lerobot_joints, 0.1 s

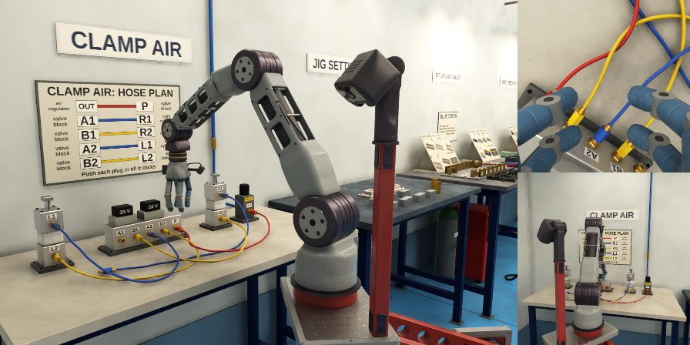R joints 44 26 96 0 57 -122, 697 -394 154, 1 -1 -100, 22 98 -1, 40, tips 19 -28 146, 18 28 147, -18 28 147, -18 -28 147. Torso joints 386. Base. Camera 524 998 474, -7 -99 -15, -100 7 -1
{"j1.pos": 44.1, "j2.pos": 25.9, "j3.pos": 96.0, "j4.pos": 0.1, "j5.pos": 57.1, "j6.pos": -121.5, "grip.pos": 32, "thumb_x.pos": 18.8, "thumb_y.pos": -28.3, "thumb_z.pos": 146.5, "index_x.pos": 18.4, "index_y.pos": 27.8, "index_z.pos": 146.8, "middle_x.pos": -18.4, "middle_y.pos": 28.0, "middle_z.pos": 146.5, "ring_x.pos": -18.4, "ring_y.pos": -27.7, "ring_z.pos": 146.8, "t1.pos": 386.2, "forward.pos": 0.0, "left.pos": 0.0, "turn_left.pos": 0.0}

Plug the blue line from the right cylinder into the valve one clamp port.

{"j1.pos": 37.0, "j2.pos": 26.7, "j3.pos": 96.6, "j4.pos": 1.0, "j5.pos": 55.6, "j6.pos": -125.0, "grip.pos": 32, "thumb_x.pos": 18.8, "thumb_y.pos": -28.2, "thumb_z.pos": 147.2, "index_x.pos": 18.4, "index_y.pos": 27.7, "index_z.pos": 146.8, "middle_x.pos": -18.4, "middle_y.pos": 28.5, "middle_z.pos": 147.1, "ring_x.pos": -18.4, "ring_y.pos": -27.9, "ring_z.pos": 147.1, "t1.pos": 386.2, "forward.pos": 0.0, "left.pos": 0.0, "turn_left.pos": 0.0}
